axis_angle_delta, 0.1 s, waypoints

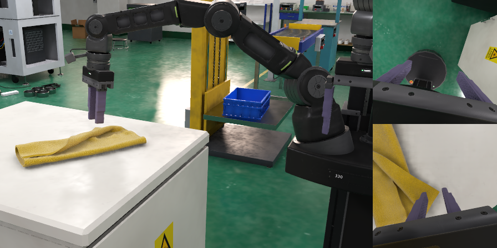R 298 -758 960, 9 -5 -99, -48 -88 0, 36. L 389 -47 1061, 0 0 -100, 0 -100 0, 110. Camera 1269 -26 1347, -86 -39 -32, -42 91 2

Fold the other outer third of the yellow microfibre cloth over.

right position: -0.1 0.0 -2.1; rotation: -0.77 0.12 0.62 0.7
left position: 0.0 0.0 0.0; rotation: -0.70 -0.71 -0.04 0.1
